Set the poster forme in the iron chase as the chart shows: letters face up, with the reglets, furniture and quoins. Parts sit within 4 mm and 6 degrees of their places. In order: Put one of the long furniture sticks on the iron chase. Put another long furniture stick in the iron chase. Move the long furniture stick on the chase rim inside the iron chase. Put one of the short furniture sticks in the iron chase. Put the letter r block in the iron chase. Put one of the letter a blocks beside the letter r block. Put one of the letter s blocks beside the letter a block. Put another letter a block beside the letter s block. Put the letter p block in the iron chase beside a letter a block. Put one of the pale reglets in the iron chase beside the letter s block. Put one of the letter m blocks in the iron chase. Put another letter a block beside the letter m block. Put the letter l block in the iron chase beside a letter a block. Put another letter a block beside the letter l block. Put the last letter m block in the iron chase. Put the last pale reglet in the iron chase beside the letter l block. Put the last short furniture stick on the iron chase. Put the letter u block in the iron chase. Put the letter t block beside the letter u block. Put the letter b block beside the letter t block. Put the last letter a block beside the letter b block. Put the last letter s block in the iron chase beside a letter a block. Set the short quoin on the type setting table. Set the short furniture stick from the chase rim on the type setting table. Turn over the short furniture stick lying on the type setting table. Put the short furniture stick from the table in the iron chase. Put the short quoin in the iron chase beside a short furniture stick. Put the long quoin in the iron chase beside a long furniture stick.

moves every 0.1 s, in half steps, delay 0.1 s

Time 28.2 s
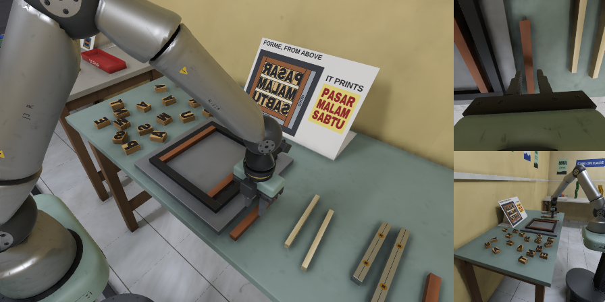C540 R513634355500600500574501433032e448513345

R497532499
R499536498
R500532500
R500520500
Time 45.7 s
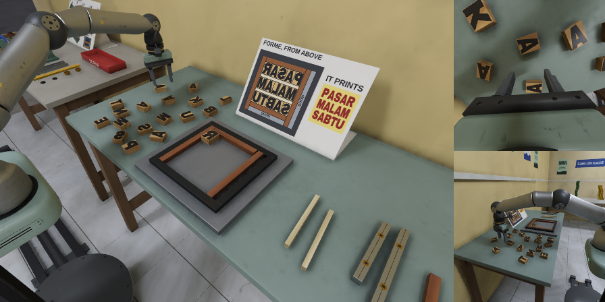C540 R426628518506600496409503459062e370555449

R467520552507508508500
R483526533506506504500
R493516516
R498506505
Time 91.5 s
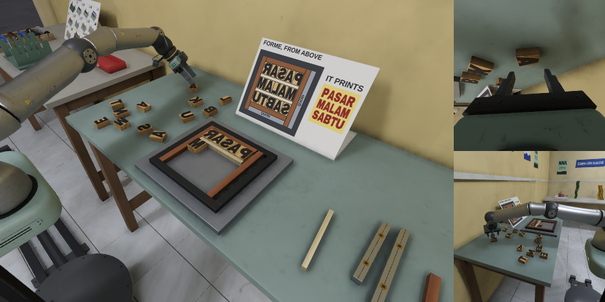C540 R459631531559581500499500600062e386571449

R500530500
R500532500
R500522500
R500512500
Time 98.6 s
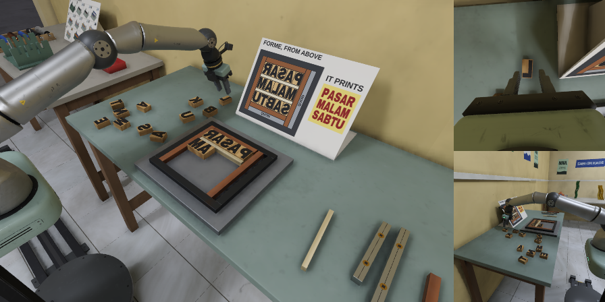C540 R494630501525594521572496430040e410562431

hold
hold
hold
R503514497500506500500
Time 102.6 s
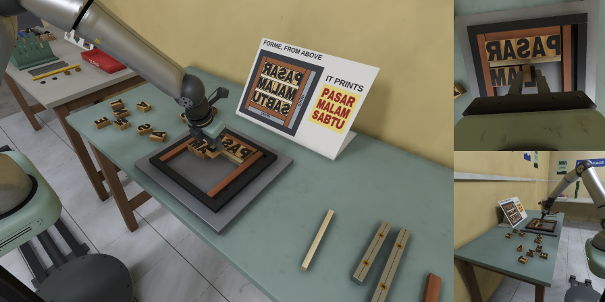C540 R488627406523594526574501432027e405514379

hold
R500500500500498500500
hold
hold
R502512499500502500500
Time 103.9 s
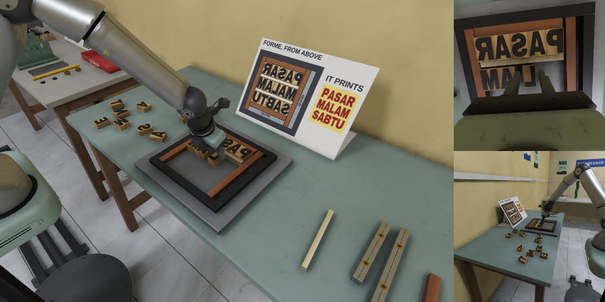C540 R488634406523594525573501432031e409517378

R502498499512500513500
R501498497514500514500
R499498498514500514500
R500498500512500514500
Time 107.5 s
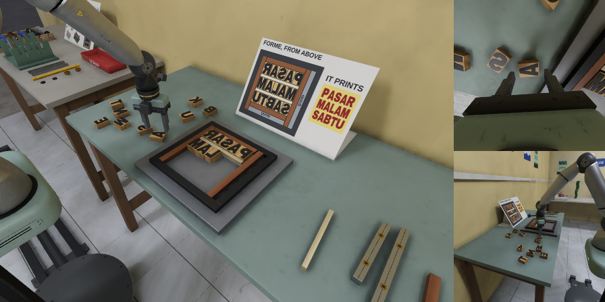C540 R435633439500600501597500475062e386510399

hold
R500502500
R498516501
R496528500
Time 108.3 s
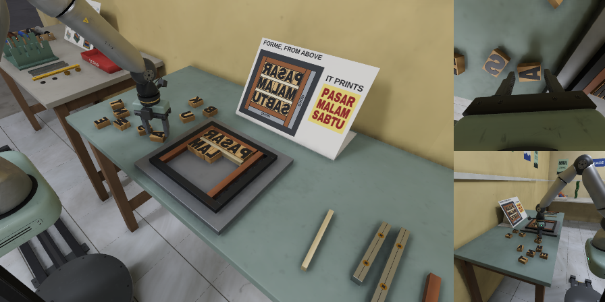C540 R434639439500600501597500475062e389512401

hold
R500500500
hold
R500498500
R501480502
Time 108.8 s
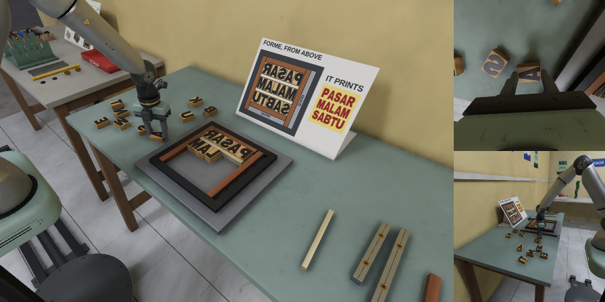C540 R434640439500600501597500475049e389512401

R502460499
R510450494500512500500
R522450485500528500500
R539456473500548500500
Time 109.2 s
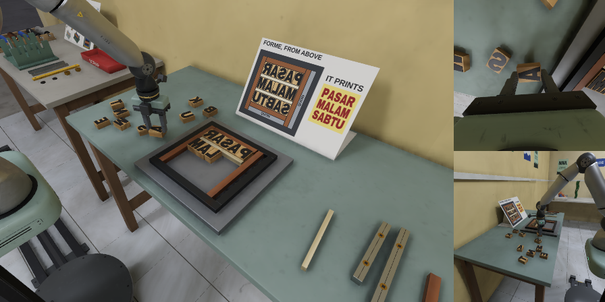C540 R435632438500600501596500471049e386509398

R556466462500562500500
R565480458500568500500
R566490456500568500500
R566496456500568500500
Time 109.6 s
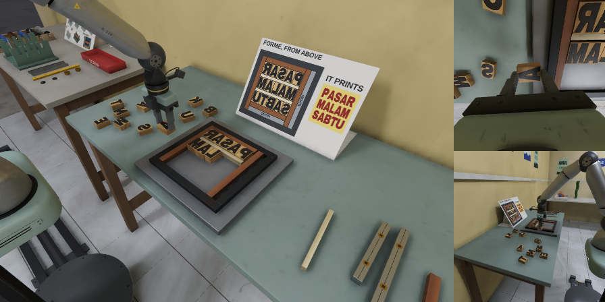C540 R447625431500600501574501433049e386509396

R565500454500568500500
R567500453500568500500
R569500452500568500500
R569500452500568500500
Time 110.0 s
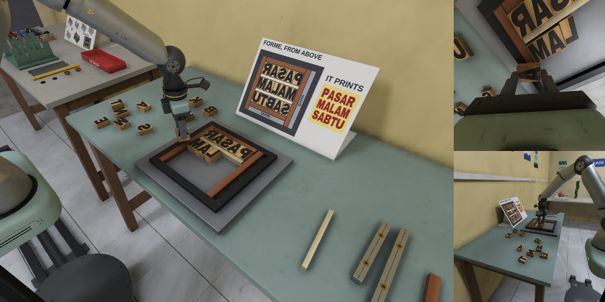C540 R462624421500600501529501404049e392512397

R569500452500568500500e536530513
R568500450500568500500
R567502453500568500500
R562506455500562500500
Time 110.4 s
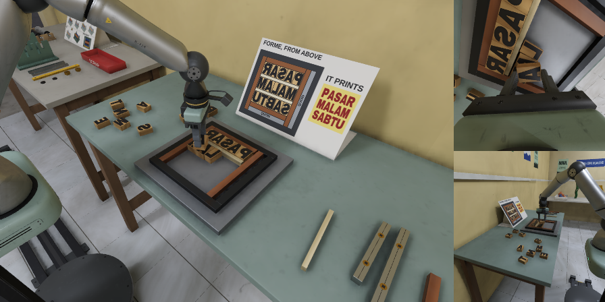C540 R477624410500600501476501403049e401519400

R556510462499554498500
R541514473499542498500
R527516480500530500500
R512510493502516499500
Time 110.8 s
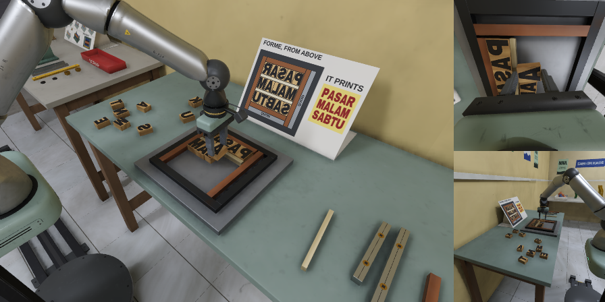C540 R489626402500600500438500421049e409526401

R504502498
hold
hold
R501514502498500501500
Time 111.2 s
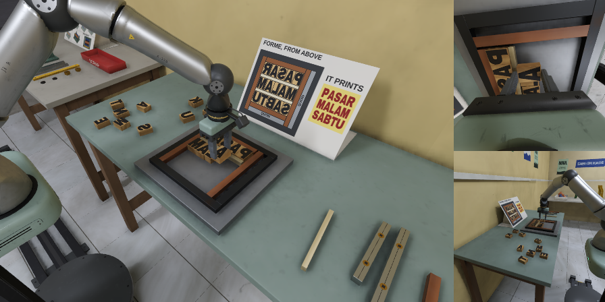C540 R491627401501600501433501426049e410528401

R500528504
R498534505
R495530504
R494518507
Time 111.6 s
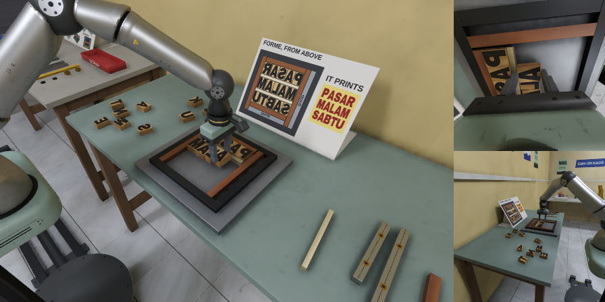C540 R491632402500600500433500426049e412530402

R496504506
R497500503
R498498501501500502514
R498498501501500502504
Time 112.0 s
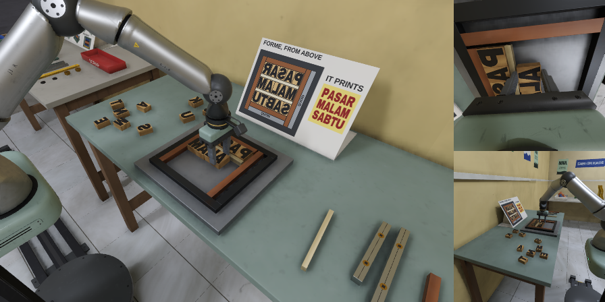C540 R490635403501600500433501426049e412530403

hold
hold
R500496500
R500480500
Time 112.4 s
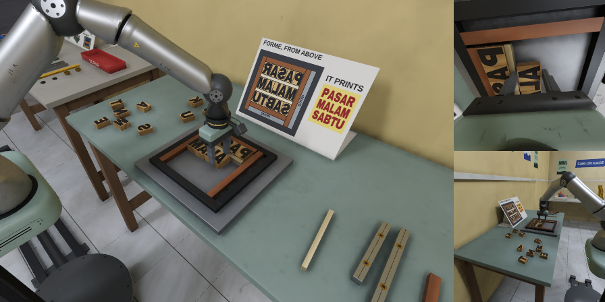C540 R490635403500600501433500426053e412530403

R496464502500498500500
R474470515500486500500
R448484532502474499500
R425496548502462499500
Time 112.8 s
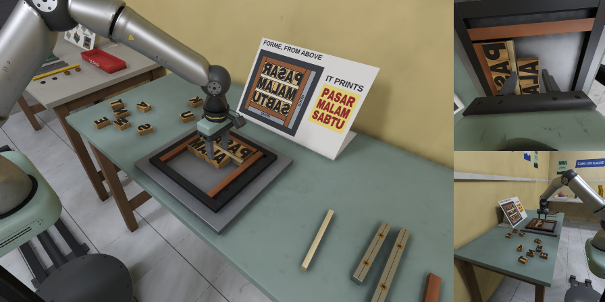C540 R487629404500600501436500423053e409527402

R411502556500454500509
R404500561497452499500
R401498560500454500500
R403498559500454500500
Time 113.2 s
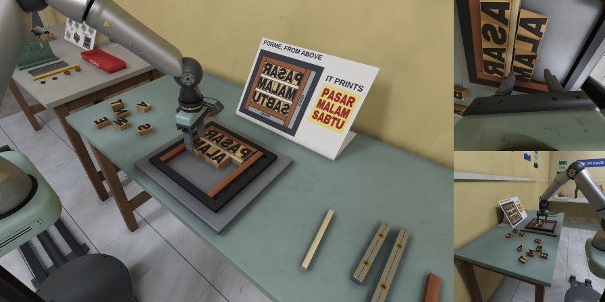C540 R468629416501600501464501407062e396517403

R407500558500452500500
R404502561500452500500
R404502561500454500500
R401500560498454501500
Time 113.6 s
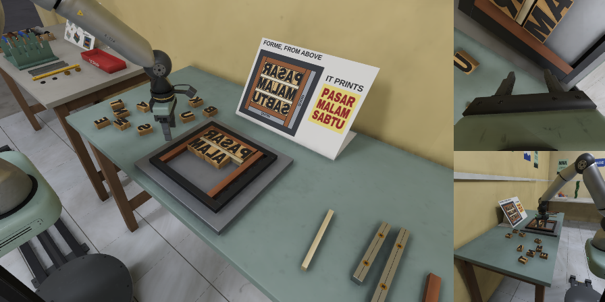C540 R447629429501600501501501400062e384510402

R399498559499454503500
R402496557501452502500
R407496558500452500500
R405500558500454500500
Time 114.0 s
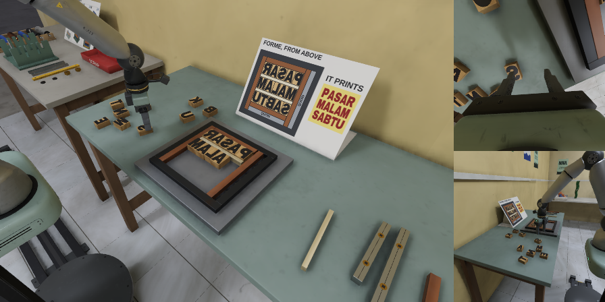C540 R424628442500600501537501407062e374506401

R404506556500454500500
R413508553500456500500e468500517
R425512548500462500500
R445518535501472502500
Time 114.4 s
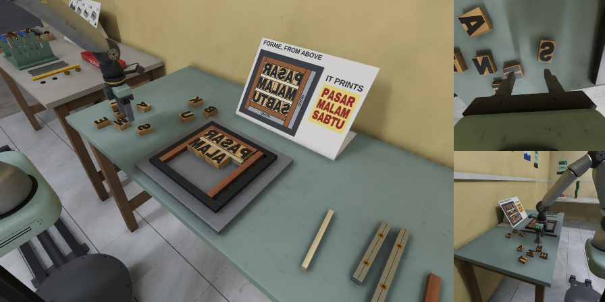C540 R404629454500600501567500426062e366505403

R468522522501480502500
R487516510500488500500
hold
R500500500
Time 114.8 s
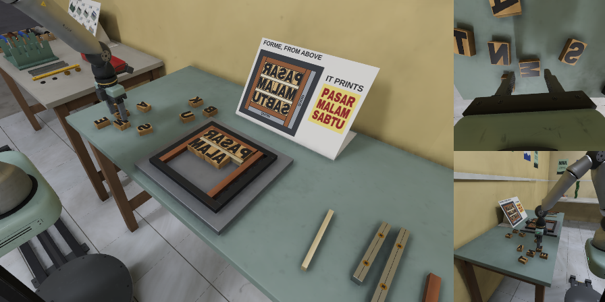C540 R395633460500600501579500438062e365507407

hold
R500502500
R503514497
R505528496498502501500
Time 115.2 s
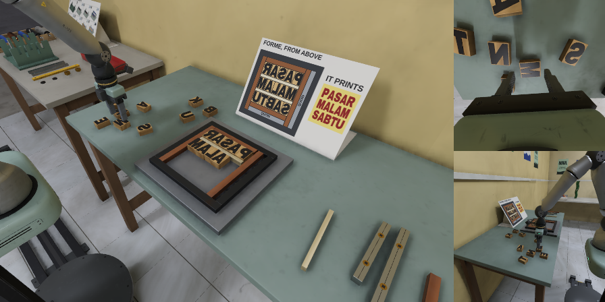C540 R395634460500600501579500438062e365507407

R504530498
R500522500
R499514498
hold
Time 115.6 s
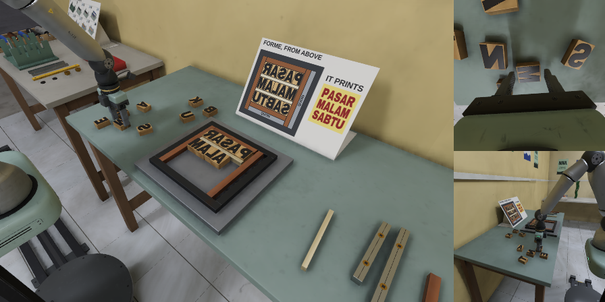C540 R396639459500600500578500438062e367510411

hold
R500500500500500500476
hold
hold
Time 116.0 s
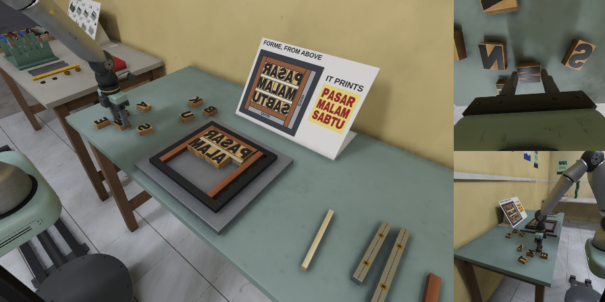C540 R396640459500600500578500438049e367510411

hold
R500496500
R498480501
R500462500502498499500
R510452494502492499500
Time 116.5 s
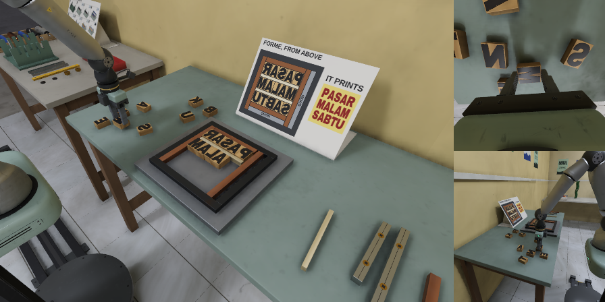C540 R396637459500600500578500438049e366509410

R526450485500484500500
R553456470498476501500
R574466453500468500500
R584478446500464500500
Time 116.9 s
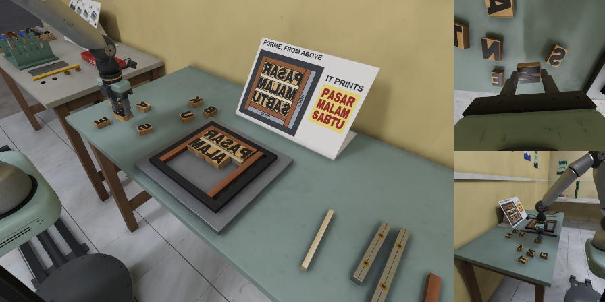C540 R404626454500600500587500450049e367505402

R585490444500464500500
R586498445500464500500
R587502443499464498500
R588500445499464498500
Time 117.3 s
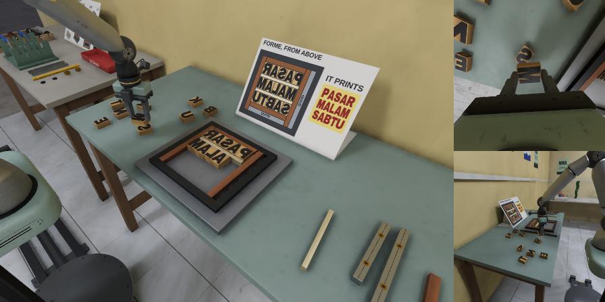C540 R424624442499600501597501477049e375504395

R586498445500464500500
R588498445500464500500
R588500447499464498500
R588502445499464498500
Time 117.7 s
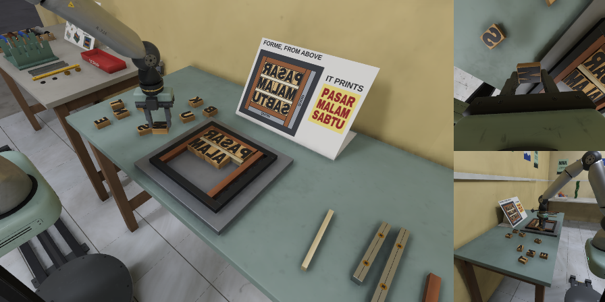C540 R443624430499600500600501505049e385506392

R587502443499464498500
R589500442500464500500
R591498441500464500500
R591496441500464500500
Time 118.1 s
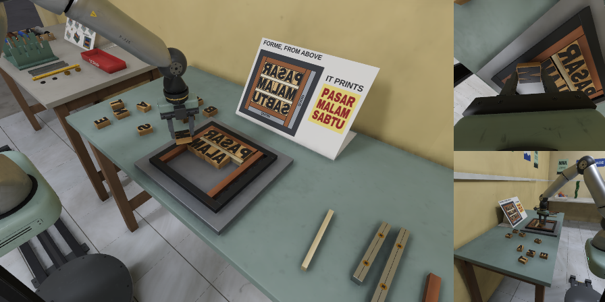C540 R464624417499600500595501532049e396511387

R589496444501464497500
R589500444501464497500e549534478
R588504445500466500500
R578506449500468500500
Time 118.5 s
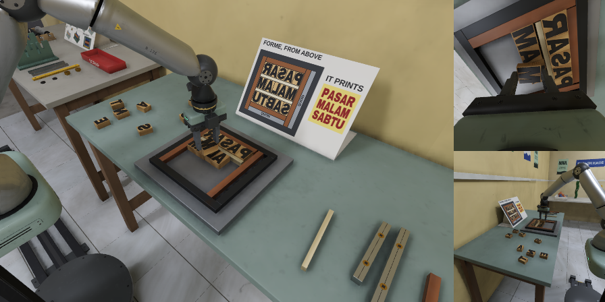C540 R484624404499600500582500557049e408518382

R565506454499472498500
R549510467499478498500
R534516482500484500500
R517510493500492500500
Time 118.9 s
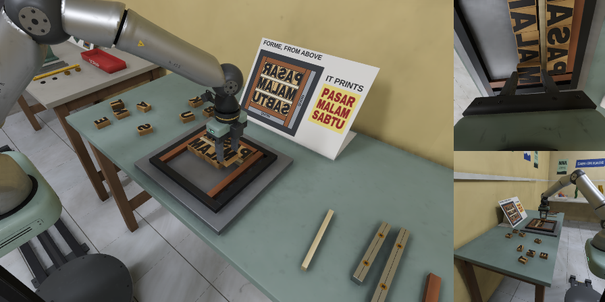C540 R497626396499600500569501572049e418526377

R506502498
hold
hold
R498516501
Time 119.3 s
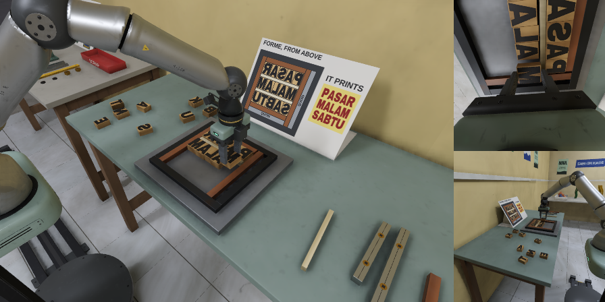C540 R499627395500600500567500574049e420528376

R498532501
R496538502
R497530503
R497516503
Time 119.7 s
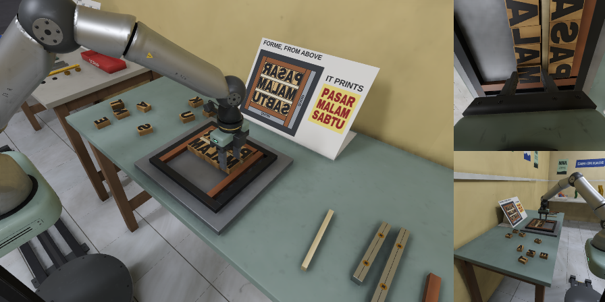C540 R498633395499600500567501574049e422530376

R499504503499500498514
R498500501500500500504
R500500500
hold
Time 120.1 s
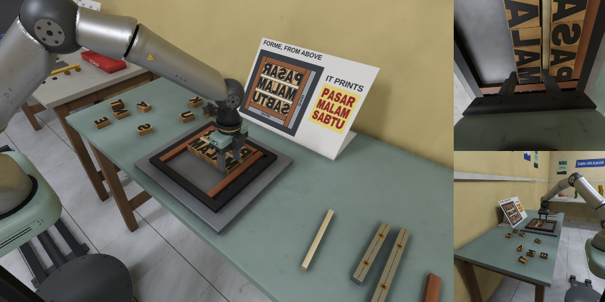C540 R498635396500600500567501574053e422530377

R500494500
R500470500
R502446499
R502460499
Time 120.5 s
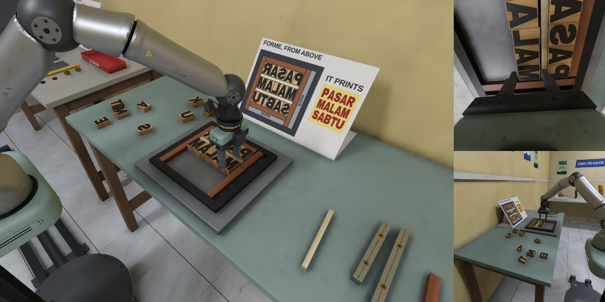C540 R498630396500600500567500574053e421529377

R500488500
hold
hold
hold
B500494500
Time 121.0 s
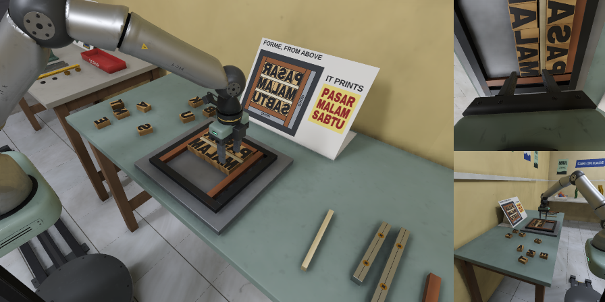C540 R498627396500600500567501574053e419527376

B500482500
B500469500
B500458500
B500450500
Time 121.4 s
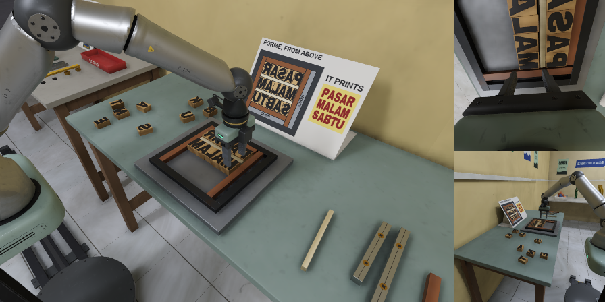C540 R503627391500600500567501574053e425527371

B500443500
B500440500
B501439500
B501440500
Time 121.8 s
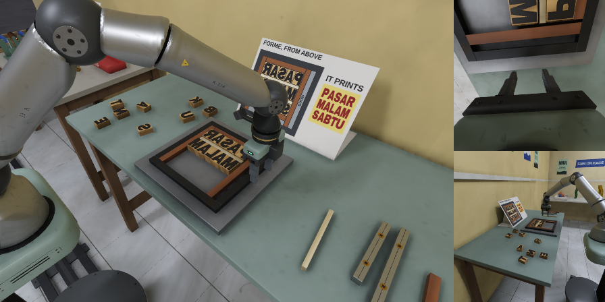C540 R522627374500600500567501574053e443527355

B500444501
B500452501
B500461500
B500471500
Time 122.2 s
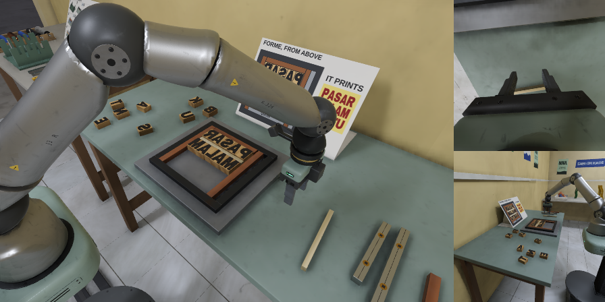C540 R540627358499600500567501574053e462527338

B500483500
hold
hold
hold
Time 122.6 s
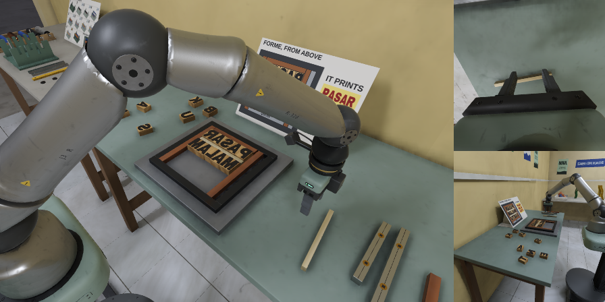C540 R547627352499600500567501574053e468527332

hold
hold
R502498495500512500471
R504496488500526500500
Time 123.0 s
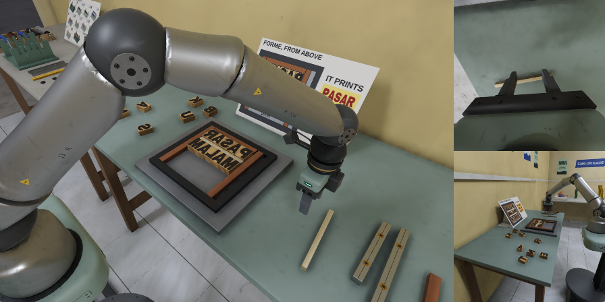C540 R546627352500600500568501573047e468527332

R505494481500540500500
R505496474500552500500
R506498467500562500500
R508500467500566500500
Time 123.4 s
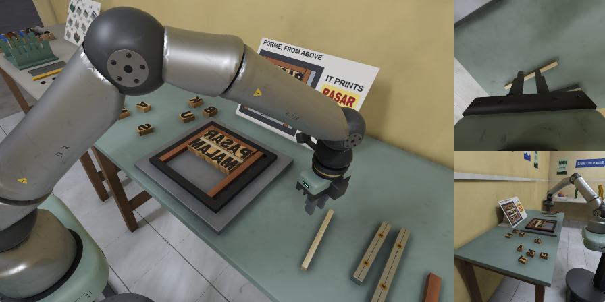C540 R548626347499600500589501545024e468527333

R509504468500568500500
R508512471500568500500
R508520473500568500500
R505526476500566500500
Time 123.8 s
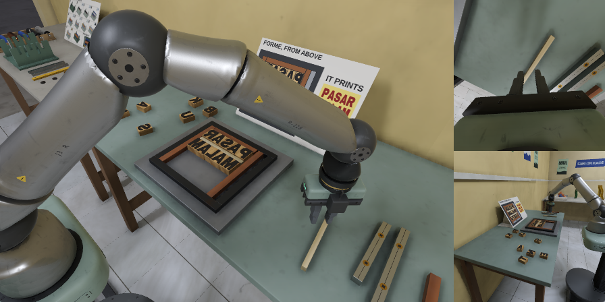C540 R549627340500600500600500494024e468528333

R502528484500560500500
R501526491500554500500
R500520496500544500500
R499514498500530500500
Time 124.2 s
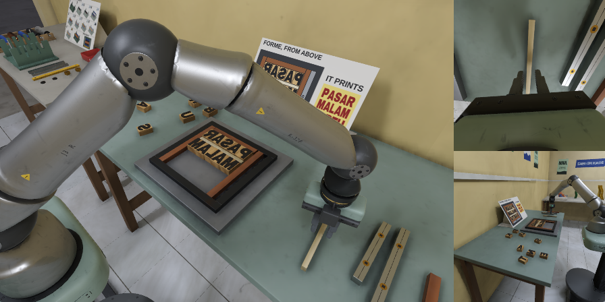C540 R550633337500600501587501451024e470531336

R500508500498514501500
R501502502500504500500
hold
R501500497500500500500
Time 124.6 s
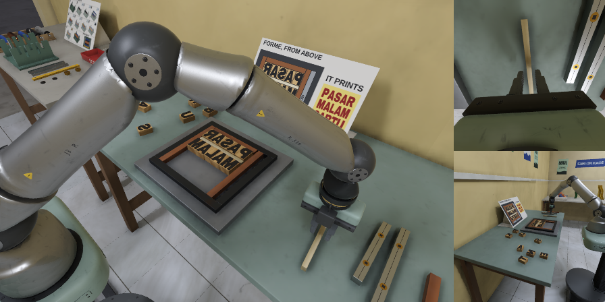C540 R550635337500600501581501442024e471532337

hold
R500502500
R499514503
R499528503
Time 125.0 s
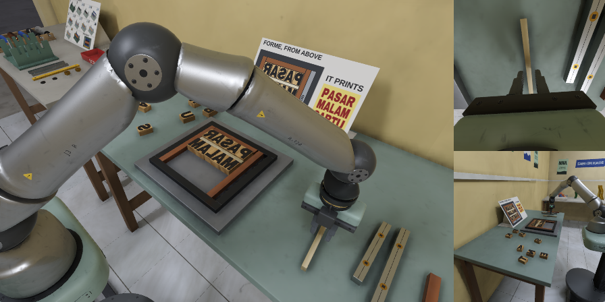C540 R550635336500600500581501442024e471532337

R500534500
R499530498
R500520500
R500508500500500500476
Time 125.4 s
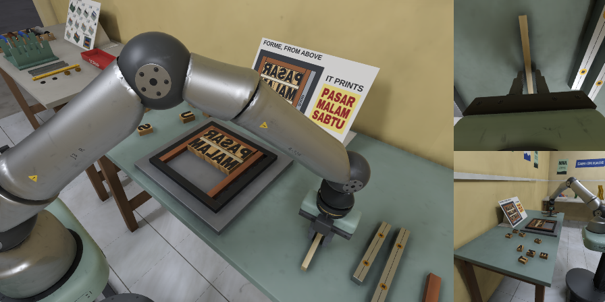C540 R550642336499600500581501442024e473535337

R500502500
hold
hold
R500496500
R500480500
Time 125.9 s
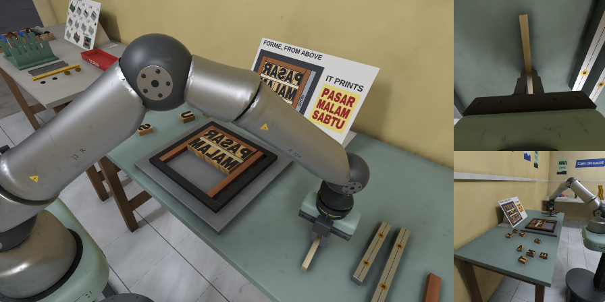C540 R550643336499600500581501442011e474535337

R501462502
R491448510500498500500
R475444523500494500500
R451452544500476500500e451452518
